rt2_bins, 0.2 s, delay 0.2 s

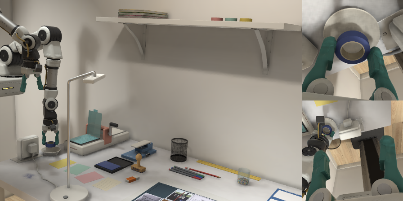R 399 52 353, 0 0 -100, 0 -100 0, 72. L 331 197 63, 0 0 -100, -71 -71 0, 45. Camera 1640 -802 627, -57 79 -21, 80 59 5

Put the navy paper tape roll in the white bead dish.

0 128 128 128 128 128 128 0 128 128 118 128 128 128 117
